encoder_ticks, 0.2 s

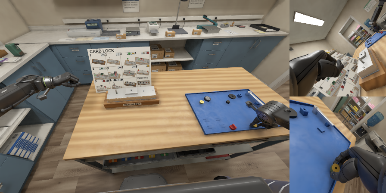R joints 99 99 -123 97 45 -68 101, 338 -644 25, 0 0 -100, 8 -100 0, 19, tips 13 23 104, 20 54 106, 5 54 105, -8 34 48, -18 34 44. L joints 78 59 -93 56 -3 69 76, 597 319 171, 29 -62 -73, -24 69 -68, 0, tips 29 -54 85, 17 -35 54, 4 -34 54, -8 -32 49, -19 -32 46. Torso joints 783. Base. Head -5 48. Camera 132 -7 551, 67 -6 -74, -9 -100 0
3171,3170,647,3149,2565,1276,3199,19,13,23,104,20,54,106,5,54,105,-8,34,48,-18,34,44,2940,2715,993,2684,2010,2828,2910,0,29,-54,85,17,-35,54,4,-34,54,-8,-32,49,-19,-32,46,783,0,0,2048,1992,2594

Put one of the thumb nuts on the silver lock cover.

3176,3175,659,3153,2569,1263,3185,4,14,37,100,19,46,103,5,48,103,-8,34,48,-18,34,44,2940,2714,993,2683,2010,2828,2910,0,29,-55,85,17,-35,53,4,-34,54,-8,-32,50,-18,-31,46,783,0,0,2048,1992,2594
